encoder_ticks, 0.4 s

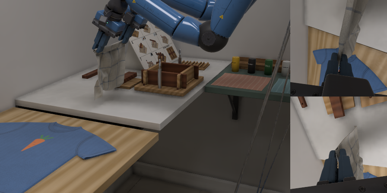R joints -31 33 81 -14 -87 -58, 645 63 234, 49 1 -87, -87 6 -49, 8. L joints 4 21 101 2 -92 -93, 641 248 234, 49 1 -87, -87 -1 -49, 8. Torso joints 789. Base. Camera -119 1388 506, 43 -85 -32, -89 -45 -1
1693,2419,2965,1889,1054,1384,8,2093,2282,3193,2066,1002,992,8,789,0,0,2048

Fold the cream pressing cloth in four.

1698,2439,2960,1886,1047,1376,8,2094,2305,3186,2068,994,993,7,789,0,0,2048
